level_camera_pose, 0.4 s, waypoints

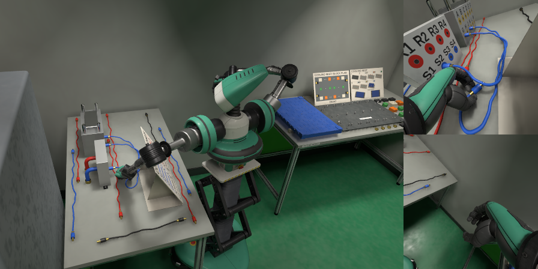R 171 889 1798, 0 100 0, -56 0 83, 28, tips 15 25 124, 21 68 125, 4 68 126, -12 69 122, -28 71 109. L -338 1228 1315, 15 94 29, 77 8 -63, 16, tips 15 -33 123, 24 -67 125, 6 -61 123, -10 -40 59, -22 -40 54. Base. Camera 2093, 4 56 83, 100 -8 0
R543722699500600500444500583028t500500500i500500500m500500500r500500500l500500500 L415807579515594529577508437016t500500500i500500500m500500500r500500500l500500500 B500500500

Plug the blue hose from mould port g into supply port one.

Rt499500500i500499500 L416807579515594530577508437017t500503501i500501500m500499500r500500503l501501503
